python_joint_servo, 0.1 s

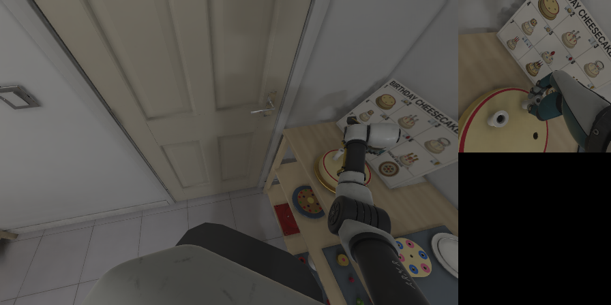R joints 45 5 50 -18 -65 36, 660 -336 110, 0 -1 -100, 82 -57 0, 11, tips 14 32 124, 23 55 125, 6 60 125, -10 43 56, -22 41 51. Torso joints 462. Base. Camera 61 23 695, 55 22 -80, 37 -93 0
arm.servo_j([0.791, 0.083, 0.880, -0.311, -1.129, 0.623])
arm.gripper.move(0.011)
arm.move_thumb(0.014, 0.032, 0.124)
arm.move_index(0.023, 0.055, 0.125)
arm.move_middle(0.006, 0.060, 0.125)
arm.move_ring(-0.010, 0.043, 0.056)
arm.move_little(-0.022, 0.041, 0.051)
torso.move(0.462)
base.move(0.000, 0.000, 0.000)

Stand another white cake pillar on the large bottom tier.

arm.servo_j([0.790, 0.083, 0.868, -0.313, -1.114, 0.628])
arm.gripper.move(0.000)
arm.move_thumb(0.014, 0.036, 0.123)
arm.move_index(0.023, 0.054, 0.125)
arm.move_middle(0.006, 0.056, 0.123)
arm.move_ring(-0.010, 0.042, 0.057)
arm.move_little(-0.021, 0.041, 0.050)
base.move(0.000, 0.000, 0.001)
